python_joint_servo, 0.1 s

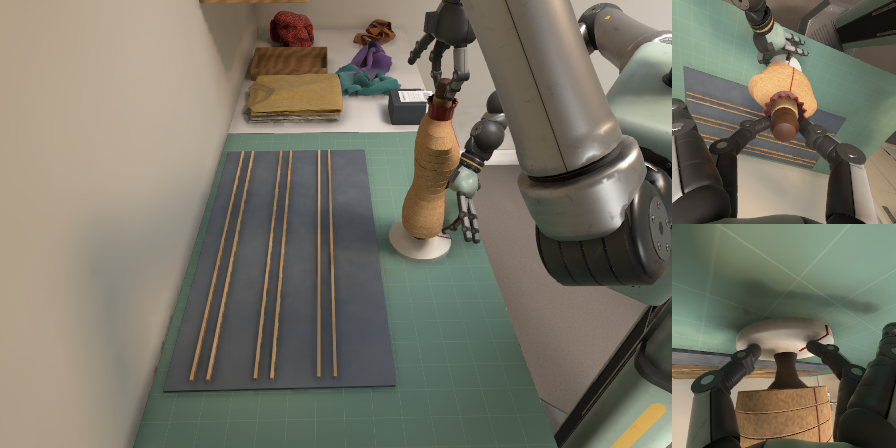R joints 87 63 -123 128 -25 -6 -28, 392 -120 833, 13 61 -78, -98 21 1, 52, tips 0 -36 145, 23 103 129, 0 34 147, -23 101 131. L joints 144 2 -104 96 -71 53 149, 405 -66 1201, 0 0 -100, -80 60 0, 29, tips 0 25 145, 23 -102 129, 0 -22 147, -23 -102 129. Torso joints 721. Base. Camera 85 694 1575, 45 -59 -67, -80 -60 0
right.servo_j([1.525, 1.108, -2.145, 2.230, -0.438, -0.101, -0.481])
right.gripper.move(0.052)
right.move_thumb(0.000, -0.036, 0.145)
right.move_index(0.023, 0.103, 0.129)
right.move_middle(0.000, 0.034, 0.147)
right.move_ring(-0.023, 0.101, 0.131)
left.servo_j([2.516, 0.031, -1.815, 1.675, -1.238, 0.917, 2.606])
left.gripper.move(0.029)
left.move_thumb(0.000, 0.025, 0.145)
left.move_index(0.023, -0.102, 0.129)
left.move_middle(0.000, -0.022, 0.147)
left.move_ring(-0.023, -0.102, 0.129)
torso.move(0.721)
base.move(0.000, 0.000, 0.000)

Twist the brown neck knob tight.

right.servo_j([1.518, 1.102, -2.148, 2.224, -0.436, -0.104, -0.482])
right.gripper.move(0.050)
right.move_thumb(0.000, -0.035, 0.145)
right.move_index(0.023, 0.103, 0.128)
right.move_middle(0.000, 0.033, 0.147)
right.move_ring(-0.023, 0.104, 0.129)
left.servo_j([2.527, 0.026, -1.829, 1.675, -1.219, 0.926, 2.499])
left.gripper.move(0.011)
left.move_thumb(0.000, 0.009, 0.139)
left.move_index(0.023, -0.099, 0.132)
left.move_middle(0.000, 0.002, 0.137)
left.move_ring(-0.023, -0.098, 0.133)
